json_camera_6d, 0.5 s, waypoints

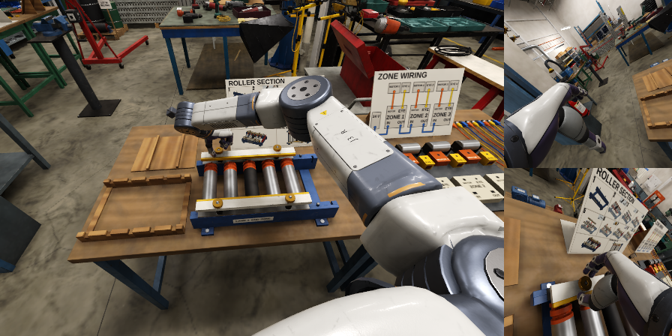R -120 -67 784, 1 69 73, 57 -60 56, 39, tips 15 20 124, 24 73 125, 6 74 125, -10 40 66, -21 39 58. L -530 56 187, -19 35 92, 41 88 -25, 96, tips 15 12 123, 21 -106 124, 4 -106 125, -13 -107 122, -28 -104 102. Base. Camera 659, 0 -69 -72
{"right": {"position": [-0.120, -0.067, 0.784], "rotation": [-0.825, -0.407, 0.393, 0.566, -0.602, 0.564], "gripper": 0.039, "thumb": [0.015, 0.020, 0.124], "index": [0.024, 0.073, 0.125], "middle": [0.006, 0.074, 0.125], "ring": [-0.010, 0.040, 0.066], "little": [-0.021, 0.039, 0.058]}, "left": {"position": [-0.530, 0.056, 0.187], "rotation": [0.892, -0.329, 0.312, 0.411, 0.877, -0.251], "gripper": 0.096, "thumb": [0.015, 0.012, 0.123], "index": [0.021, -0.106, 0.124], "middle": [0.004, -0.106, 0.125], "ring": [-0.013, -0.107, 0.122], "little": [-0.028, -0.104, 0.102]}, "base": [0.000, 0.000, 0.000]}

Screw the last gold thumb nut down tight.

{"right": {"position": [-0.121, -0.067, 0.784], "rotation": [-0.930, 0.269, -0.250, -0.367, -0.671, 0.644], "gripper": 0.039, "thumb": [0.015, 0.020, 0.124], "index": [0.024, 0.073, 0.125], "middle": [0.006, 0.074, 0.125], "ring": [-0.010, 0.040, 0.066], "little": [-0.021, 0.040, 0.059]}, "left": {"position": [-0.530, 0.056, 0.187], "rotation": [0.891, -0.328, 0.313, 0.411, 0.876, -0.253], "gripper": 0.096, "thumb": [0.015, 0.012, 0.123], "index": [0.021, -0.106, 0.124], "middle": [0.004, -0.106, 0.125], "ring": [-0.013, -0.107, 0.122], "little": [-0.028, -0.104, 0.102]}, "base": [0.000, 0.000, 0.000]}
